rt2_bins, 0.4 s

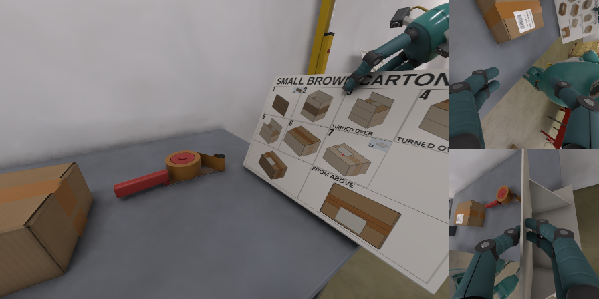R 540 -264 1050, 30 66 -69, 47 -73 -49, 0, tips 0 -6 145, 12 8 146, -12 9 146. L 127 615 1078, 23 -69 -68, -9 -71 70, 79, tips 0 49 146, 12 -47 147, -12 -47 147. Base. Head 0 26. Camera 197 -2 1072, 90 0 -43, 0 -100 0

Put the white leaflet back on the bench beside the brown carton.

0 128 128 128 128 128 128 255 128 128 128 128 128 128 128 128 128 128 128 128 128 128 128 95 128 128 128 128 128 128 128 128 128 131 130 128 128 128
